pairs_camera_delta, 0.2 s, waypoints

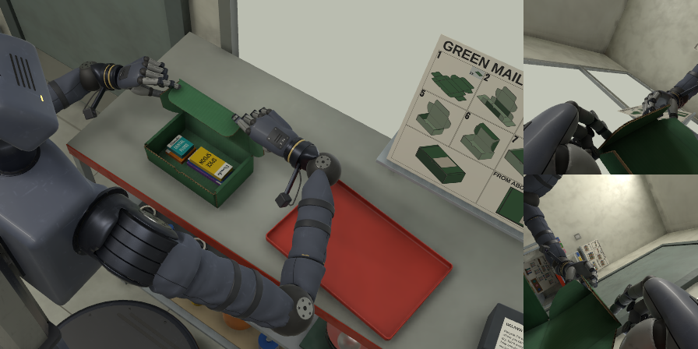R -31 -106 1512, -41 -27 87, -69 -53 -49, 35, tips 15 13 124, 14 84 125, 6 43 72, -10 40 63, -22 40 58. L -211 -196 1585, 93 30 20, -27 25 93, 38, tips 13 -10 124, 15 -84 126, 6 -43 74, -10 -40 66, -22 -39 59. Base. Camera 1370, 1 -56 -83

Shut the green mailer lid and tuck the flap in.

R: position x=+2 y=+3 z=-3 rotation rx=-6.4 ry=+6.3 rz=-0.7 grip=+2 thumb thumb_x=+0 thumb_y=-3 thumb_z=+0 index index_x=+1 index_y=-2 index_z=+0 middle middle_x=+0 middle_y=+0 middle_z=+2 ring ring_x=+0 ring_y=+0 ring_z=+2 little little_x=+0 little_y=+0 little_z=+1 | L: position x=+1 y=+2 z=+0 rotation rx=-0.4 ry=+0.0 rz=+0.1 grip=-24 thumb thumb_x=+3 thumb_y=-19 thumb_z=-2 index index_x=+1 index_y=+19 index_z=-2 middle middle_x=+0 middle_y=+0 middle_z=-3 ring ring_x=+0 ring_y=+0 ring_z=-2 little little_x=+1 little_y=+0 little_z=-3 | base forward=+0 left=+0 turn_left=+0.0
